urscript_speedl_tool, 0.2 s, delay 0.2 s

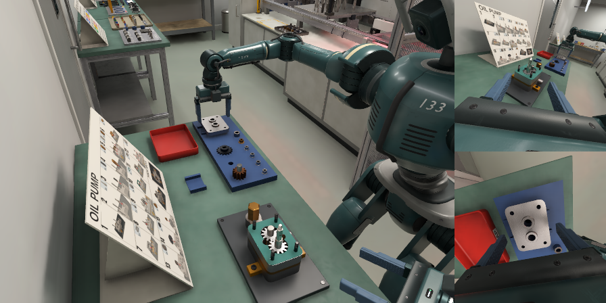R -60 557 1028, 0 100 1, 93 0 36, 101. L 222 494 333, -75 13 65, 66 1 75, 75. Base. Camera 631, -1 57 82, 100 2 0

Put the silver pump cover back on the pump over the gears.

speedl(in_tool([-0.001, -0.003, -0.001, 0.00, 0.00, 0.00]), a=5) # right
rq_move(21) # right
speedl(in_tool([0.000, 0.000, 0.000, 0.00, 0.00, 0.00]), a=5) # left
rq_move(81) # left
set_base([0.000, 0.000, 0.00])
